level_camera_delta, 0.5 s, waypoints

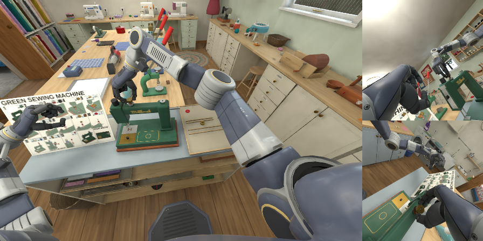R -232 350 419, 0 100 0, -92 0 -40, 22, tips 15 27 124, 24 63 126, 7 63 125, -10 40 66, -21 39 59. L -450 349 322, 68 41 61, -29 91 -29, 12, tips 17 -28 106, 17 -66 108, 6 -43 74, -10 -40 66, -21 -39 59. Base. Head -11 50. Camera 622, 0 77 64, 100 0 0

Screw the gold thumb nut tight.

R500500500500500500481t502517495i499490497m499491496r500500497l500500497 L500500500t500500500i500500500m500499499r500500500l500500499 B500500500
